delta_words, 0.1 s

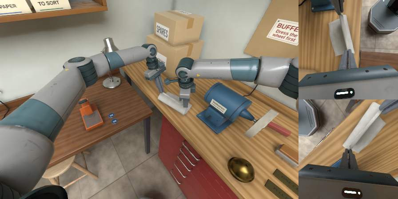R 208 528 481, 22 97 10, 25 -16 95, 4. L 78 526 602, 32 94 -12, -72 15 -68, 4. Camera 608, 0 71 70, 100 0 0

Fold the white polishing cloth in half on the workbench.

R right 30 down 23 away 30 tipaway 1 cw 2 open 2 L right 26 down 23 away 29 tipaway 1 ccw 3 tipright 1 open 2
